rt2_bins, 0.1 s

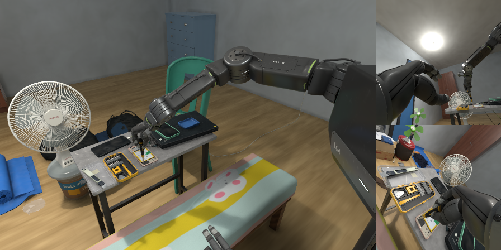R 680 -273 98, 2 -5 -100, 92 -38 4, 6, tips 13 30 104, 19 48 105, 5 49 104, -8 36 46, -19 35 42. L 398 83 110, 53 -83 -19, -42 -7 -90, 41, tips 12 -13 105, 20 -66 106, 5 -66 105, -8 -34 55, -18 -33 50. Camera 416 414 602, 11 -86 -50, -99 -12 0

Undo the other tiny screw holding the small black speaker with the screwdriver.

0 128 128 128 128 128 154 255 128 128 128 128 128 128 128 128 128 128 128 128 128 128 128 128 128 128 128 128 128 126 128 128 128 128 128 128 128 128 128 128 128 128 128 128 128
